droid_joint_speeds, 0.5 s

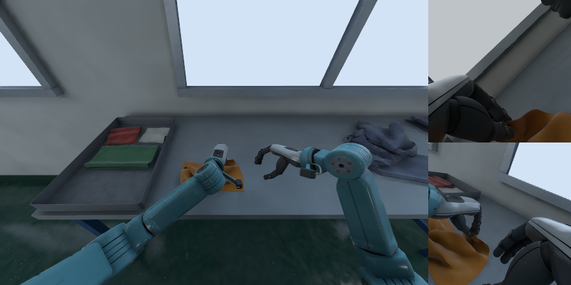R joints 29 25 -4 125 49 -85 20, 500 -167 116, 4 43 -90, 95 27 18, 44, tips 15 18 124, 21 76 125, 4 76 125. L joints 45 3 -53 95 -19 -65 51, 604 -35 56, 49 -9 -86, -85 15 -50, 0, tips 16 -40 126, 22 -53 126, 4 -51 127. Torso joints 236. Base. Head 0 40. Camera 183 0 499, 77 0 -64, 0 -100 0

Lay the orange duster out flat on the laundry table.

[0.00, 0.00, 0.00, 0.00, 0.00, 0.00, 0.00, 0.54, 0.000, 0.000, 0.000, 0.000, 0.000, 0.000, 0.000, 0.000, 0.000, 0.04, 0.02, 0.05, 0.10, 0.15, -0.06, -0.09, 1.00, 0.006, -0.061, -0.029, -0.006, 0.037, -0.021, 0.003, 0.024, -0.013, 0.000, 0.000, 0.000, 0.000, 0.00, 0.00]
